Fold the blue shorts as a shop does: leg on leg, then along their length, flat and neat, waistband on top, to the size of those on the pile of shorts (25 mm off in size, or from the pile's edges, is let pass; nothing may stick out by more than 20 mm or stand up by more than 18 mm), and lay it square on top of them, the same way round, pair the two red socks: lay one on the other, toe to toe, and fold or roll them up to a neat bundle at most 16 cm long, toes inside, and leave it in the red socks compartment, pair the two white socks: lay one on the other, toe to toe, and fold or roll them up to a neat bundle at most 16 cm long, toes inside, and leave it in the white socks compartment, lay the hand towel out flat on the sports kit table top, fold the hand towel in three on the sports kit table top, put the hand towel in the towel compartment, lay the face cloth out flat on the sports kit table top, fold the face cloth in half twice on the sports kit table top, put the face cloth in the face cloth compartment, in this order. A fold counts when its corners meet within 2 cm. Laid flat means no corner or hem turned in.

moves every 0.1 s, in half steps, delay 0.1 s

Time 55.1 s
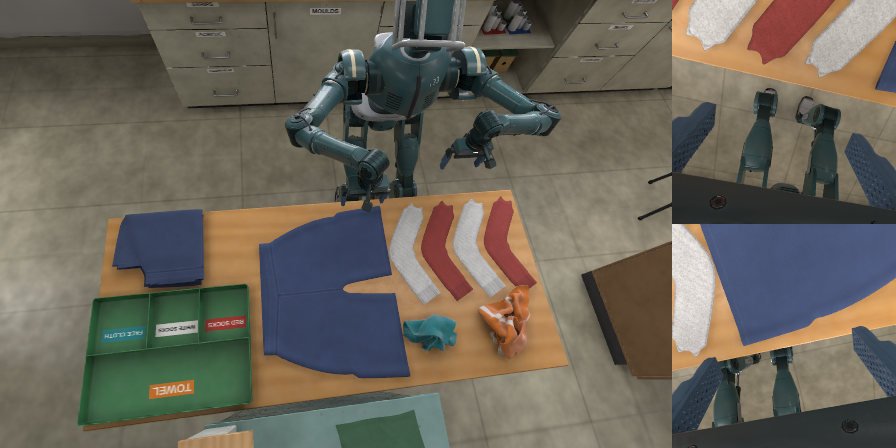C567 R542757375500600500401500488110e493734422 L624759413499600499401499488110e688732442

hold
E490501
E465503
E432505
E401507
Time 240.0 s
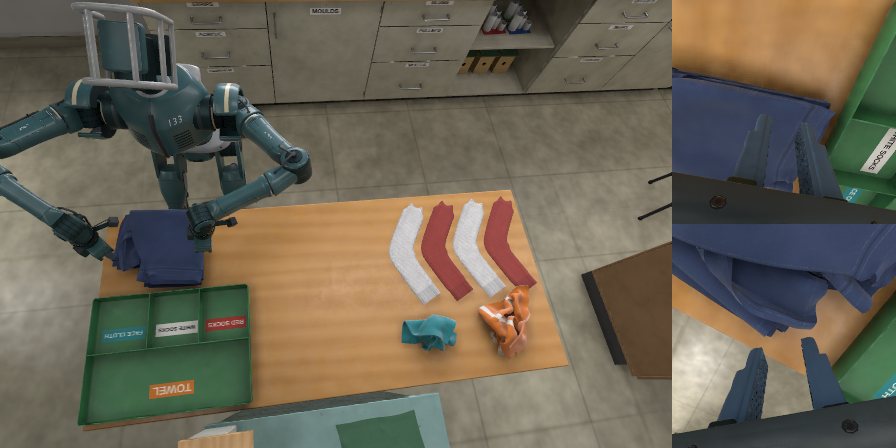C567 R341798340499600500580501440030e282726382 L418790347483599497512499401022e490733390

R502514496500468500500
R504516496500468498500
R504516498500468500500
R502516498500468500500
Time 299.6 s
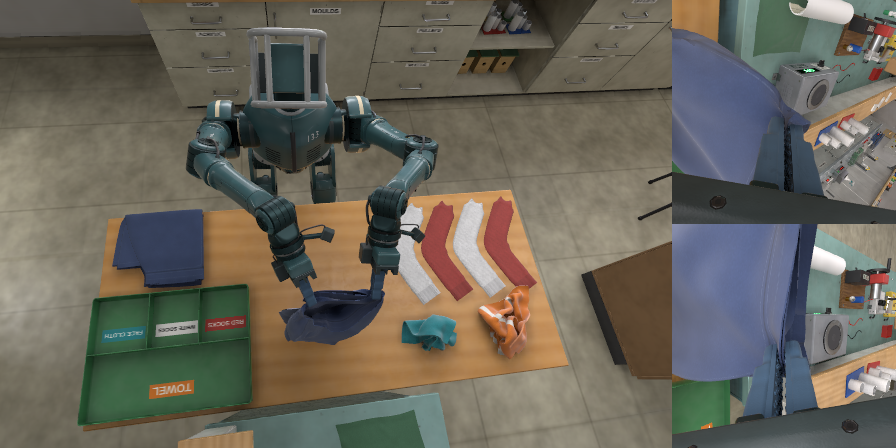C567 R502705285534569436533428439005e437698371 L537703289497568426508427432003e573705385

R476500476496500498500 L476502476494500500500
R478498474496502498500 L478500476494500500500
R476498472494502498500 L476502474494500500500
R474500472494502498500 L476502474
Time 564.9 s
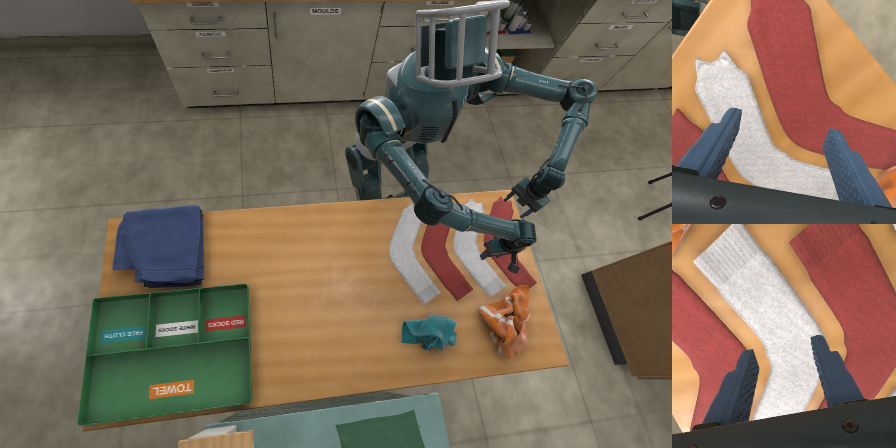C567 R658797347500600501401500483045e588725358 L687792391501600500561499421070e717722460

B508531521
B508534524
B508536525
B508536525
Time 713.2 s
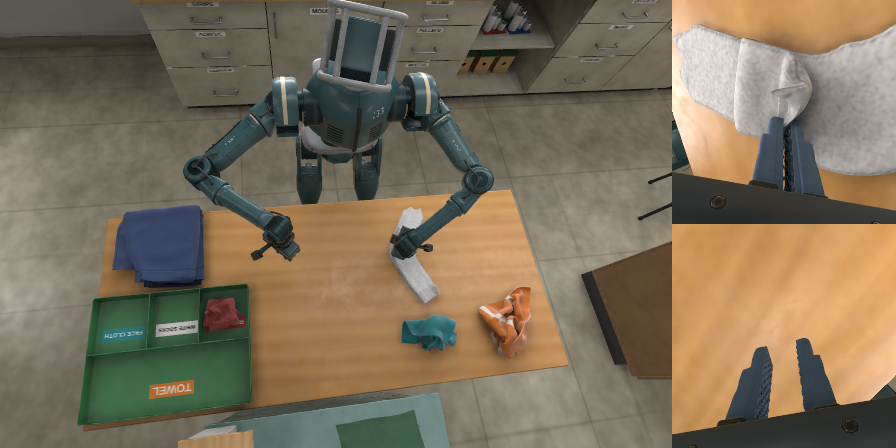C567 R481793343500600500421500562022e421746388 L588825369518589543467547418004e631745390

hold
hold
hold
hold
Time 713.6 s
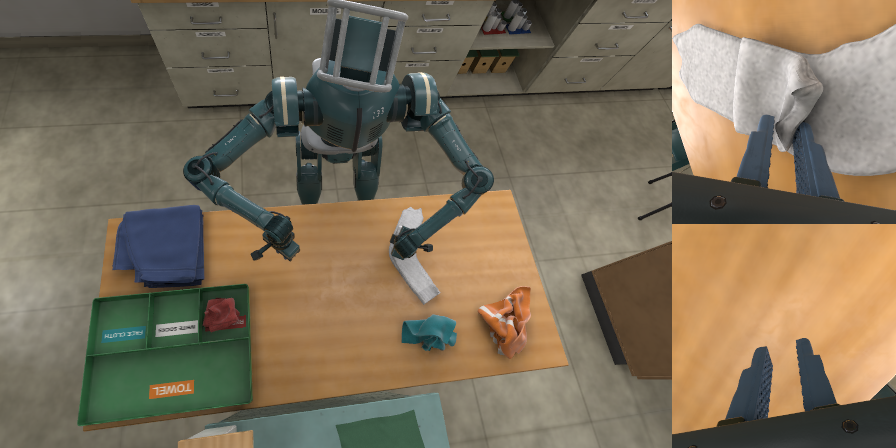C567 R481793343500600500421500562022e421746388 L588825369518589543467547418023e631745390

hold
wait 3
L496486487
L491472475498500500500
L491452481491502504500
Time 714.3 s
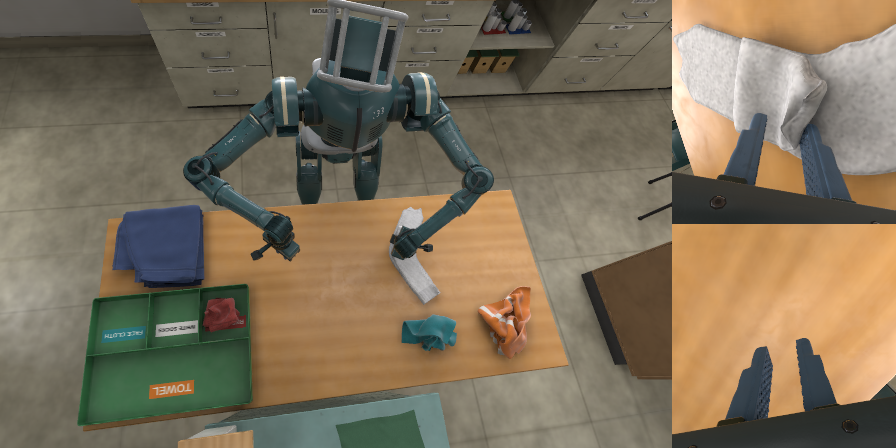C567 R481793343500600500421500562022e421746388 L588824368518588543467547418030e630744389

L498442498481502507500
L508442511474500511500
L516454521472500513500
L521470537474500513500
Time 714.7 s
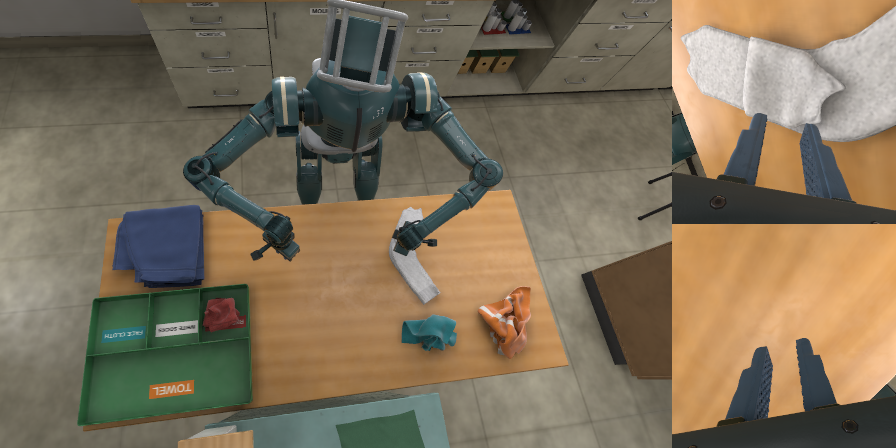C567 R481793343500600500421500562022e421746388 L587813367514594531464534413030e637737393

L523482547477500510500
L518490545481500507500
L515496536487500506500
L507500519
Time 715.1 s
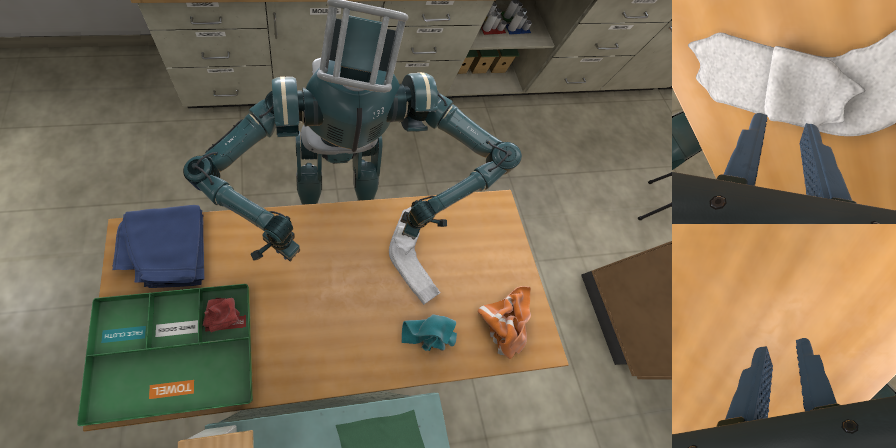C567 R481793343500600500421500562022e421746388 L592808375507599514462515409030e650734406

L503500506
hold
L500500500
L501500504500500500510
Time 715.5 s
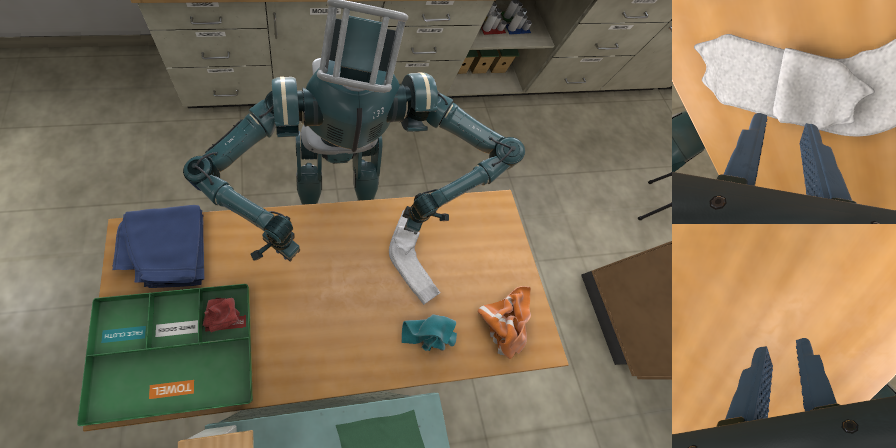C567 R481793343500600500421500562022e421746388 L593808378505599512462513409030e653734409

L507500515498500500500e508494513
L514502530494500501500e519494529
L522506543492500503500
L525514550491500504500
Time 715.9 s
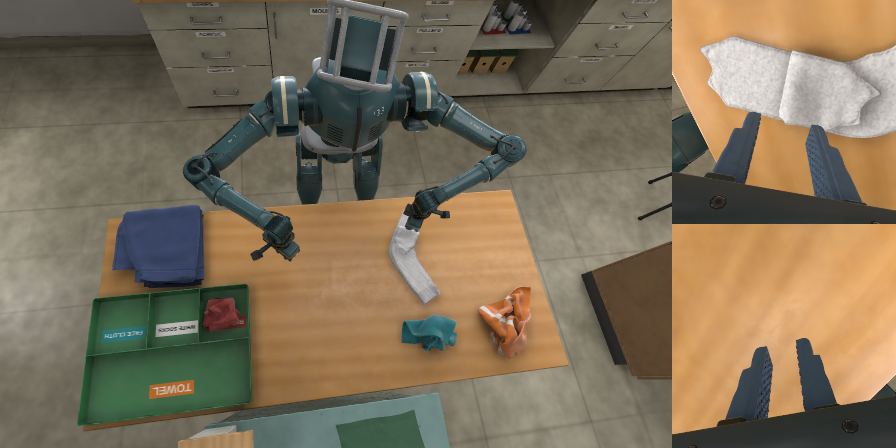C567 R481793343500600500421500562022e421745388 L594808380505599511462512408040e655733412

L525518550491500504500
L521524549491498504500
L518534545491498504500
L517544540491500504500
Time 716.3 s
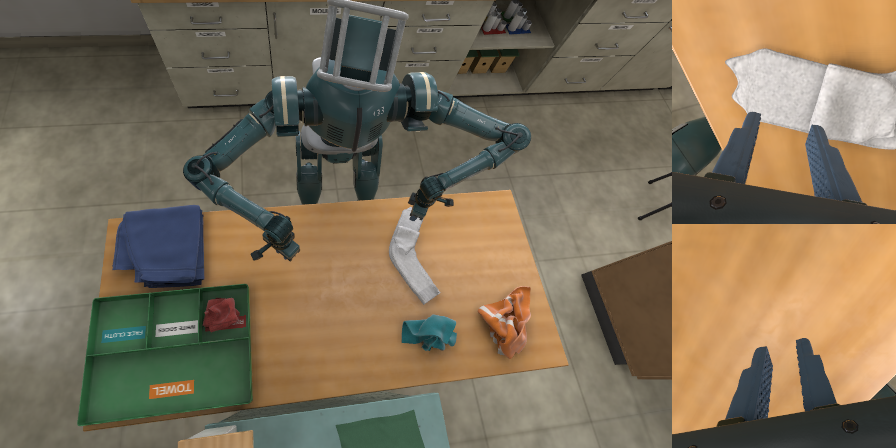C567 R481793343500600500421500562022e421746388 L599812392502600503462503408040e662735426

L515546536491502504500
L512544532491500504500
L509536525492500503500
L505528517494500503500
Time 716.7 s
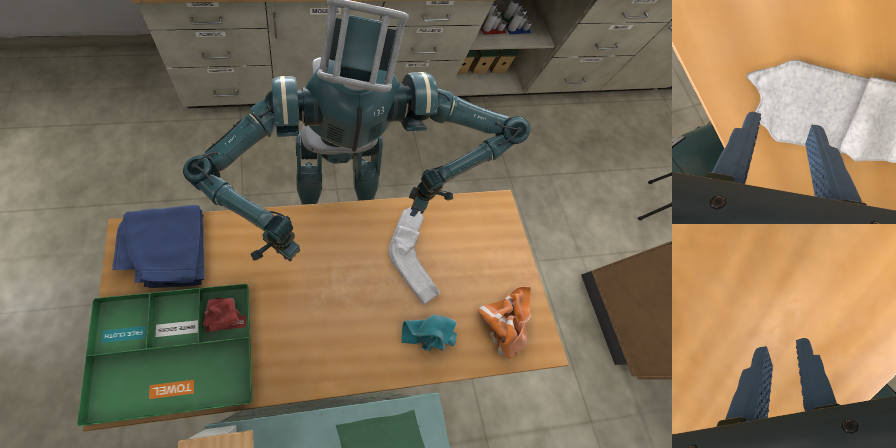C567 R481793343500600500421500562022e421746388 L602821399499600495462495408040e665739436

L501516508
hold
L500500500
hold
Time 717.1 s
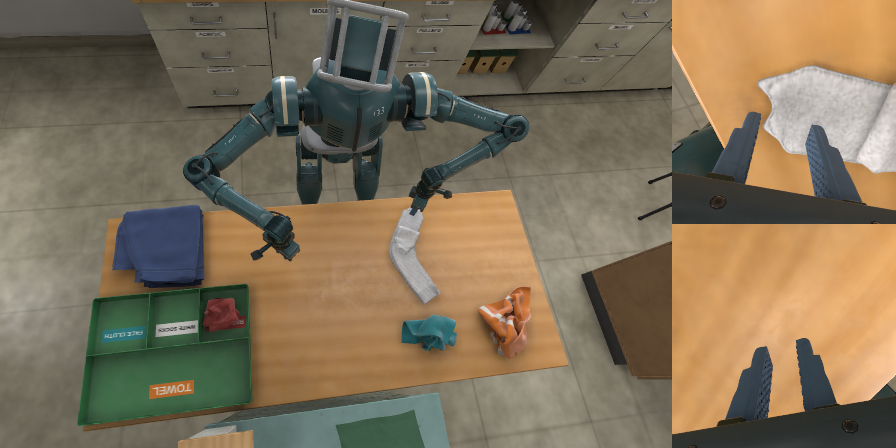C567 R481793343500600500421500562022e421746388 L603825402498600493462493408040e665740439

hold
L500504500
L500508502
L500512502
L498514502
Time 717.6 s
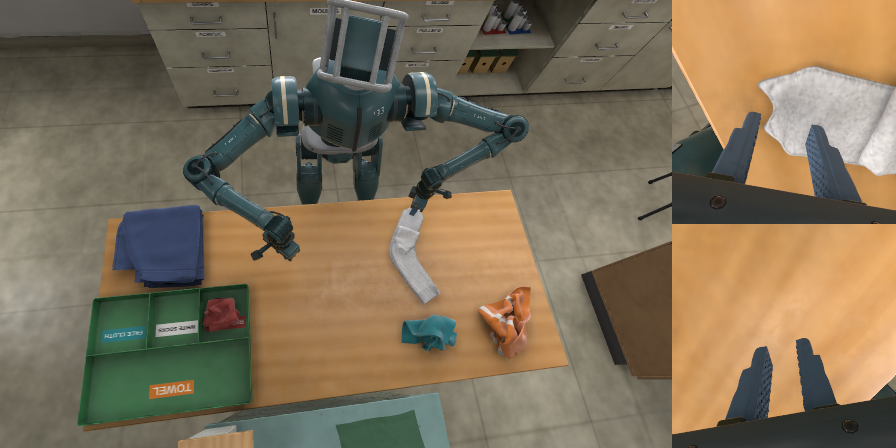C567 R481793343500600500421500562022e421746388 L603826402498600493462493408040e665740439

L500514500
L500512500498500500500
L500508502
L500504502
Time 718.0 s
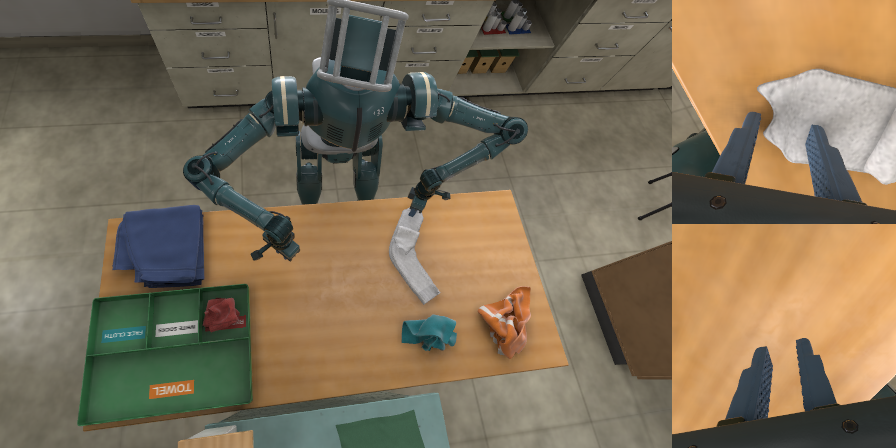C567 R481793343500600500421500562022e421746388 L603828402497600492462492408040e665741438

hold
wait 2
L500502500
L500506498
L500508498
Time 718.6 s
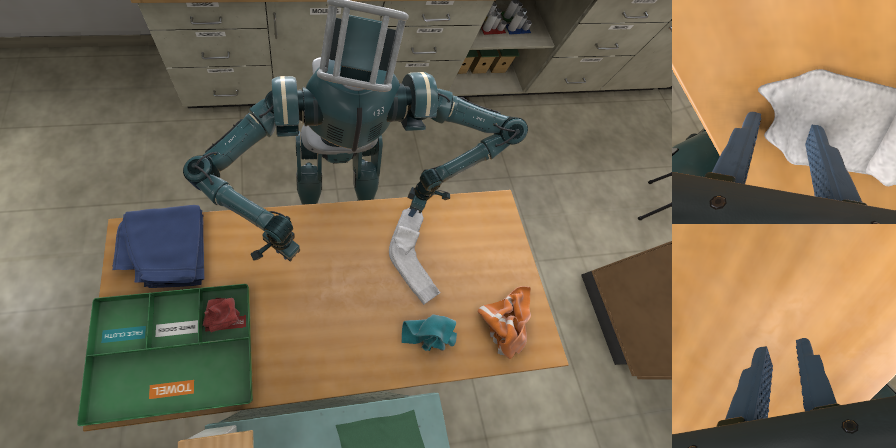C567 R481793343500600500421500562022e421746388 L603829402497600492462492408040e665742438

L500506500
L500506500
hold
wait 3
L500506498500500500460
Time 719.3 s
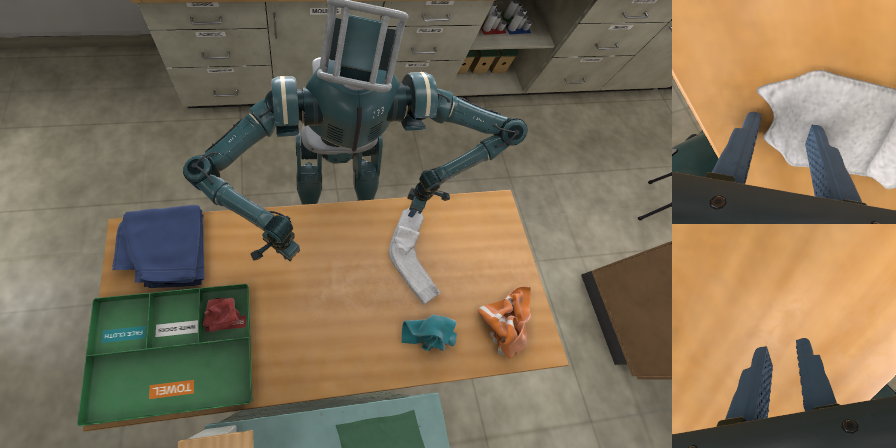C567 R481793343500600500421500562022e421746388 L603830402498600493462492408040e665742437

L497506492
L494504487
L493504485
L495504485
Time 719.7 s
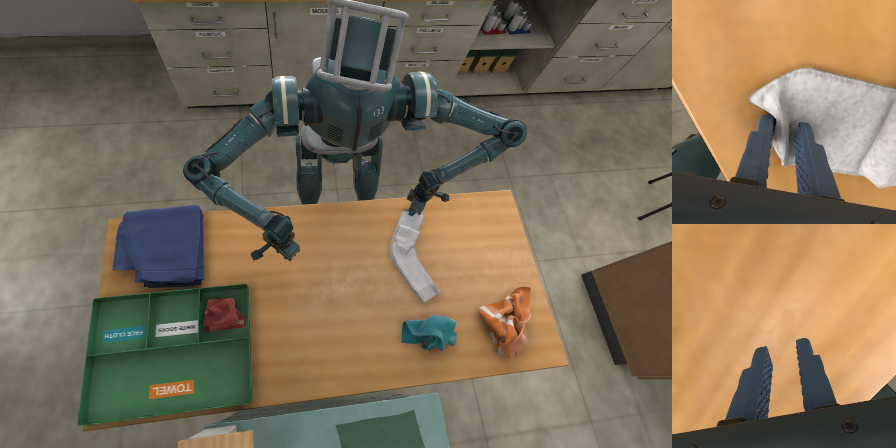C567 R481793343500600500421500562022e421746388 L602830401498600493462493408015e664742435

L496504487
L496504491
hold
hold
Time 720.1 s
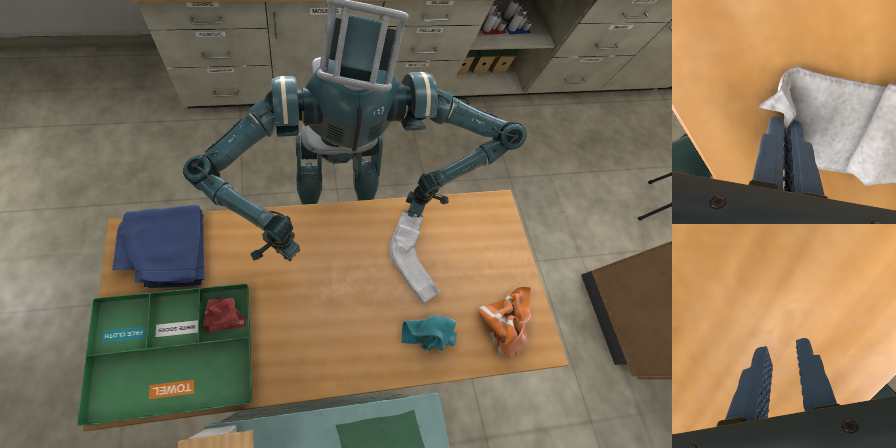C567 R481793343500600500421500562022e421746388 L601830398498600493462492408004e664742433

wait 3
L500494498502500500500
L499484496
L496474491504500499500
L496468489508500497500
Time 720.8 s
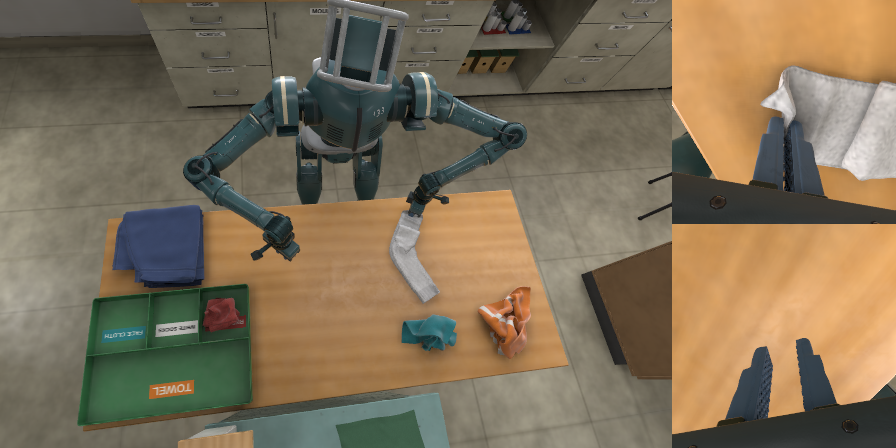C567 R481793343500600500421500562022e421746388 L601827398498600494462493408004e664742433

L491466481509500496500
L489468475511500496500
L489470472511500496500
L489474472513500496500
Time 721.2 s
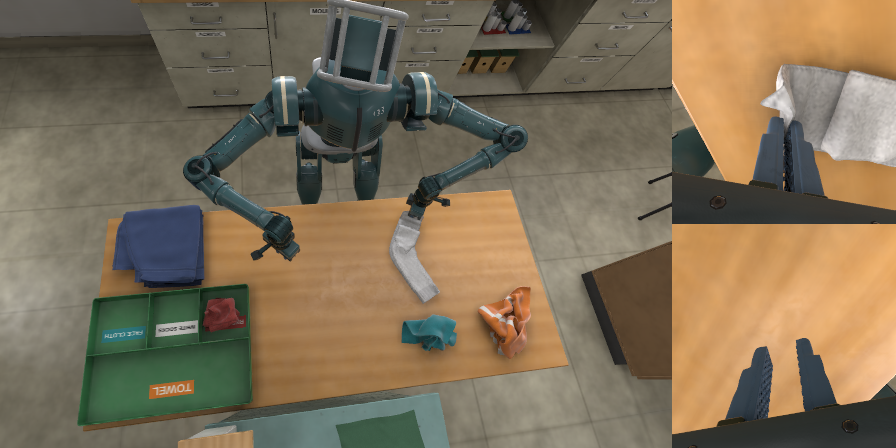C567 R481793343500600500421500562022e421746388 L599820393501600501462501408004e662740428

L486478470515500493500
L486484468515500493500
L486488466517500493500
L486494466517500493500
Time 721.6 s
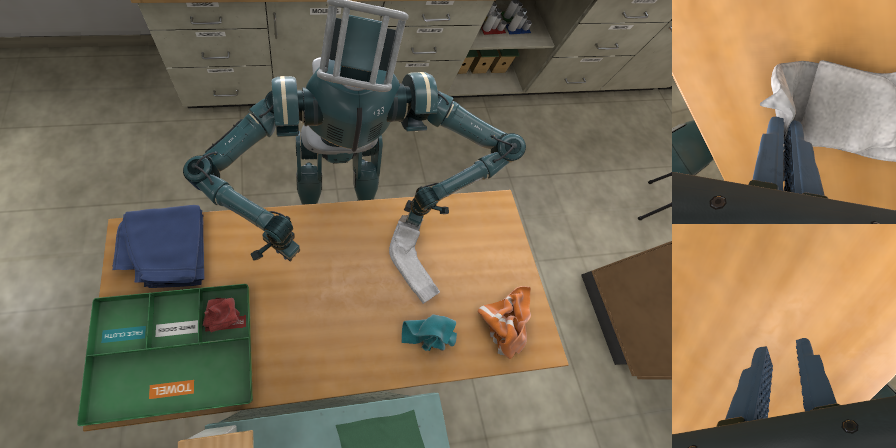C567 R481793343500600500421500562022e421746388 L597816387505599511462512408004e657738417

L483498464515500493500
L481502465515500493500
L481506465517500493500e456502447
L483510464517500493500e452502448
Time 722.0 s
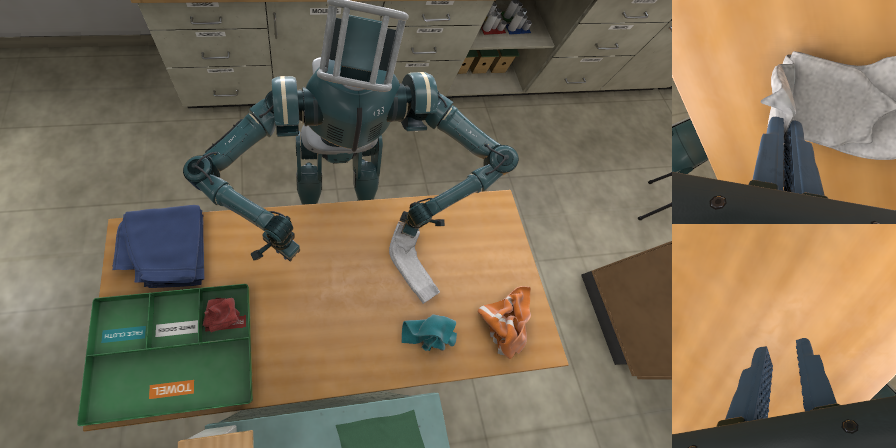C567 R481793343500600500421500562022e421746388 L593816379510597523463526411004e649739406

L486516466517500493500
L486522468517500493500
L487524474515500493500
L490524479513500494500
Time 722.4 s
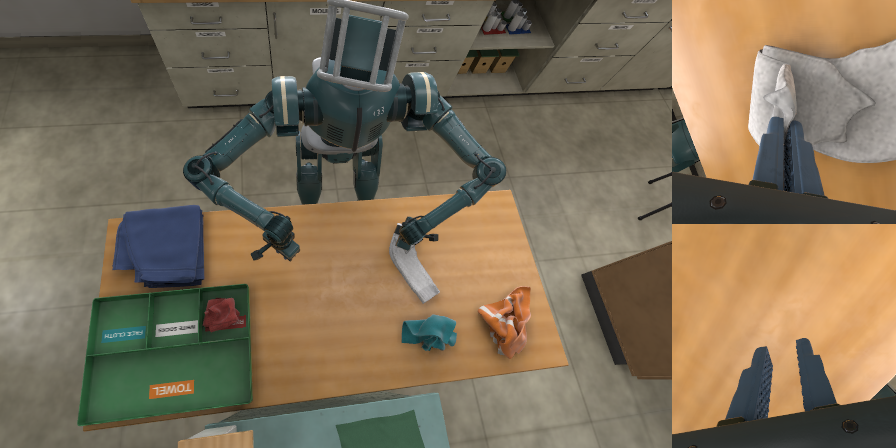C567 R481793343500600500421500562022e421746388 L590820372515592536465539415004e639741395

L496518487511500496500
L496512491508500497500
L499506494
L500502498502500500500
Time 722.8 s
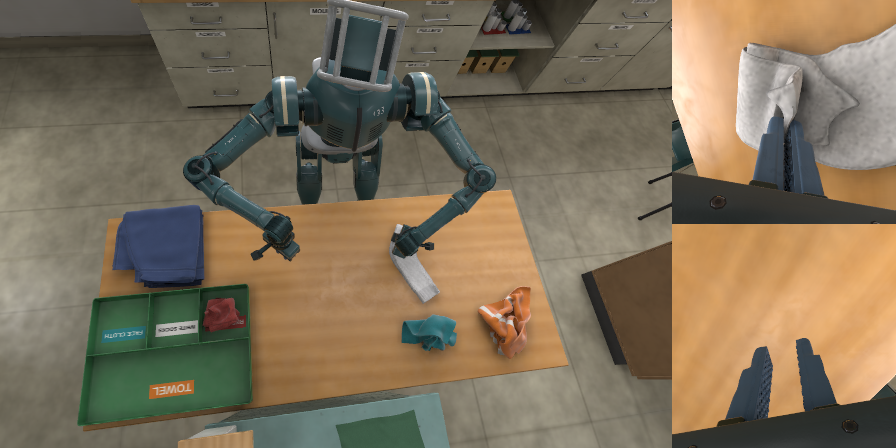C567 R481793343500600500421500562022e421746388 L588823369518589542466546418004e632744391

hold
hold
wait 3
L497500496
L495498493
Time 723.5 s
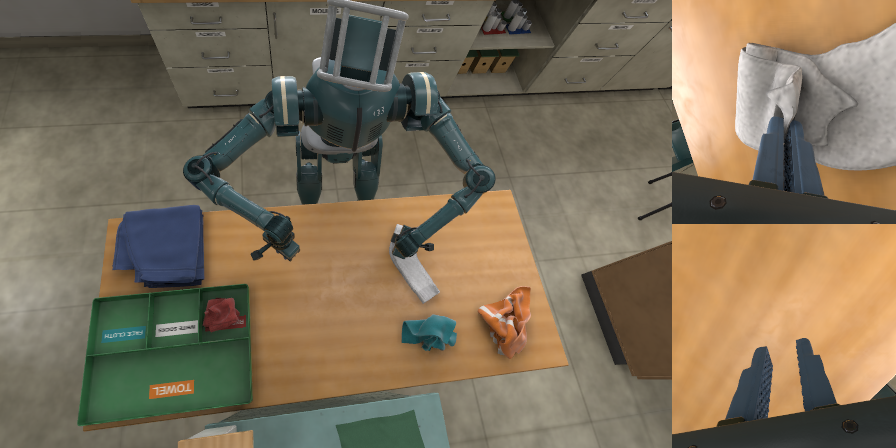C567 R481793343500600500421500562022e421746388 L589823369518589543466546418004e632745391

L495498493
hold
hold
hold
L500500500500500500529
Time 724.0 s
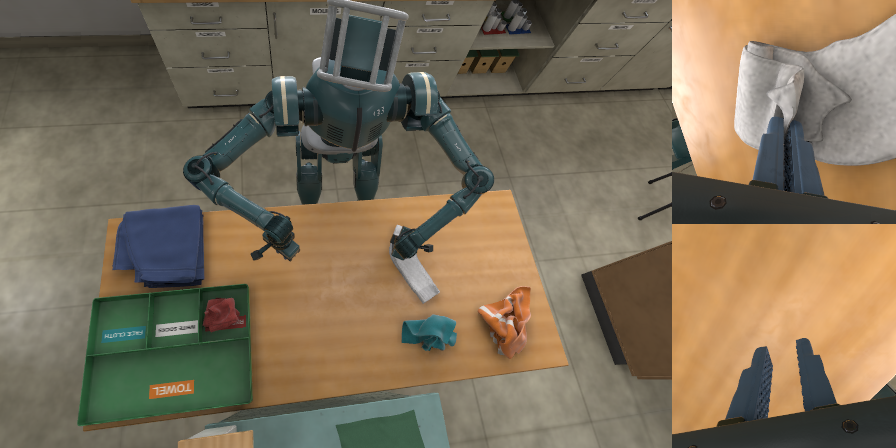C567 R481793343500600500421500562022e421746388 L588823368518589543466546418004e631745390

hold
hold
hold
hold
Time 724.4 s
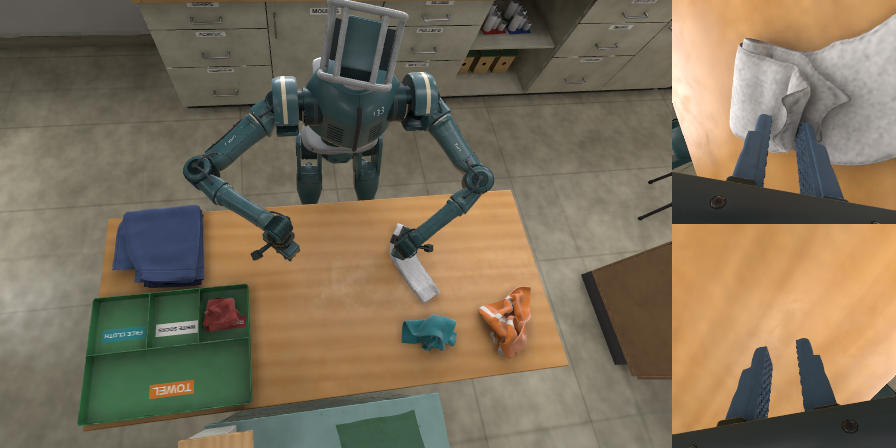C567 R481793343500600500421500562022e421746388 L588823368518589543466546418027e631745390

hold
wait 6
L496488489
L490474479498500500500
L495454485491502504500
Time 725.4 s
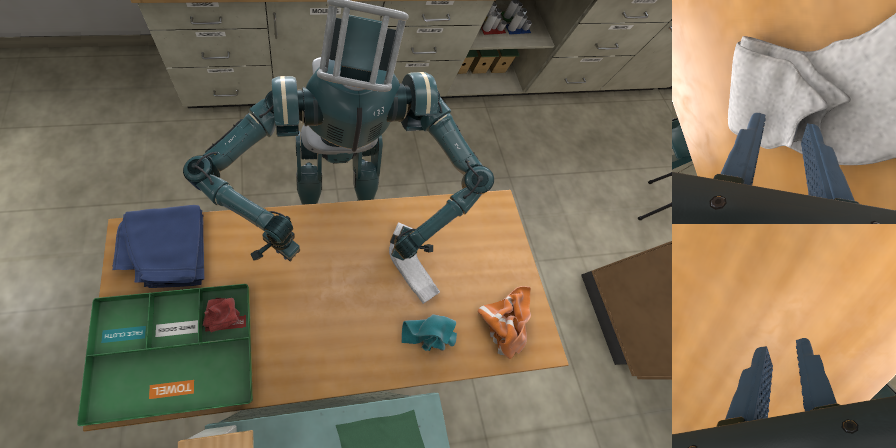C567 R481793343500600500421500562022e421746388 L587822367518589543466546418033e630744390

L504440501481502507500
L513446516473500509500
L517464525470500512500
L521482537468500514500
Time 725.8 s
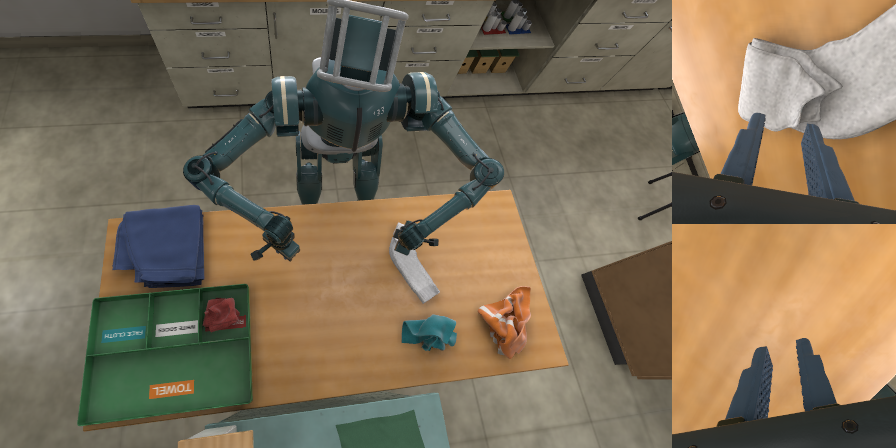C567 R481793343500600500421500562022e421746388 L588812367514594531464534413033e637738394

L525492546470500514500
L524498544475500511500
L521500535483500507500
L511502518491500504500
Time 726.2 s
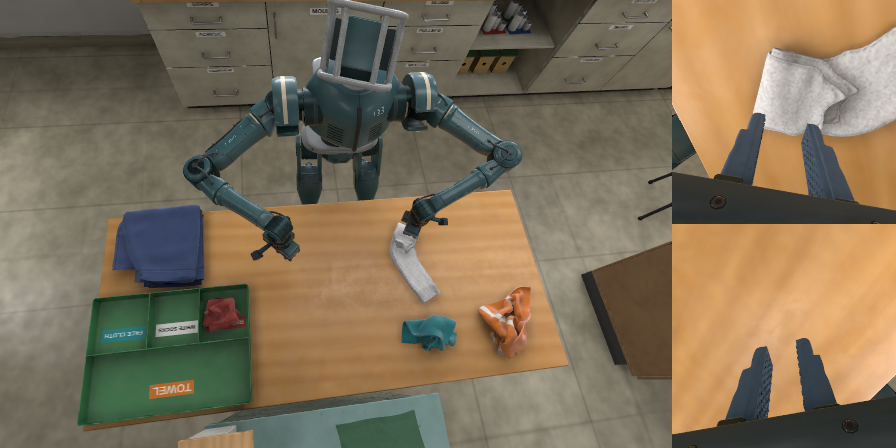C567 R481793343500600500421500562022e421746388 L593809375505599510462511408033e652735409

L503502508
hold
L500500500
L502502500500500500512
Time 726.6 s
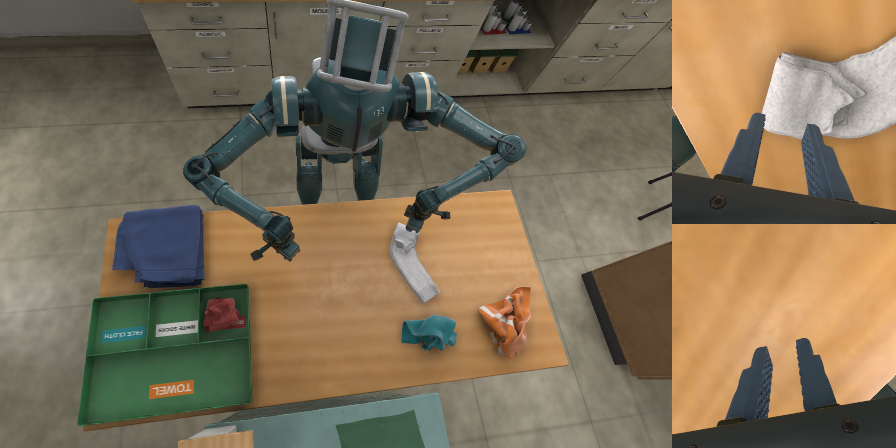C567 R481793343500600500421500562022e421746388 L594809378503600505461506408033e655735413

L502510502496500503500
L503522504492500503500
L505532505489500504500
L505538507487500506500
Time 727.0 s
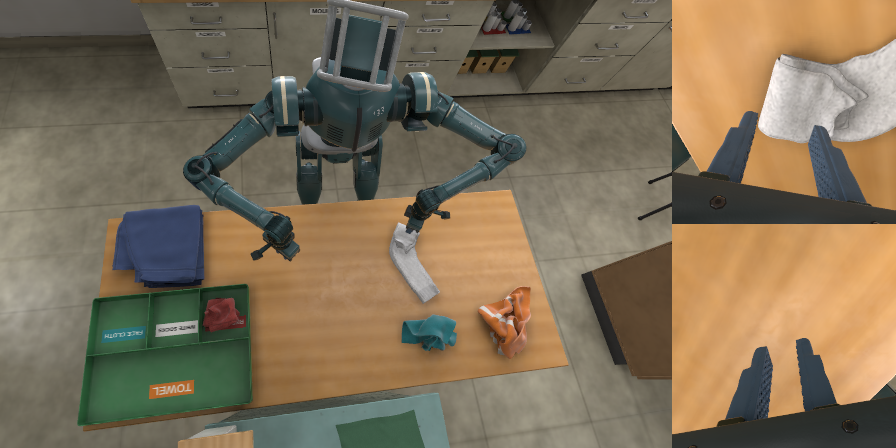C567 R481793343500600500421500562022e421746388 L595812378502600502461502408045e656736414

L503544508485500507500
L503546508485500507500
L501544506487500506500e505514515
L501542504489500504500
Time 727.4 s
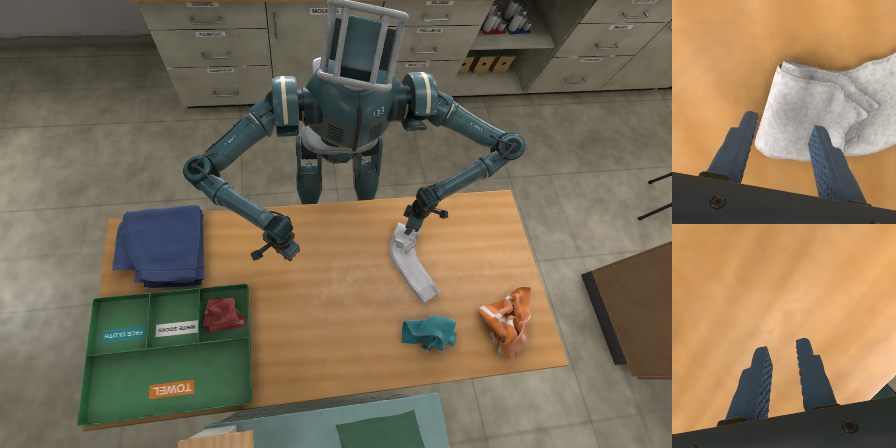C567 R481793343500600500421500562022e421746388 L595821380497600491462491408045e658741420

L500532500491500504500
L502524500494500503500
L502512500
hold
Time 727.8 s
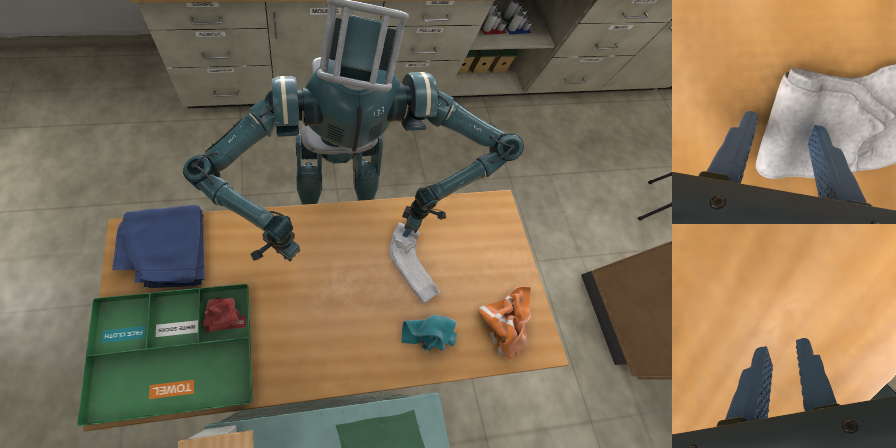C567 R481793343500600500421500562022e421745388 L595827380494599486462485409045e659743421

hold
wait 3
L500504500
L500506500
L500506500
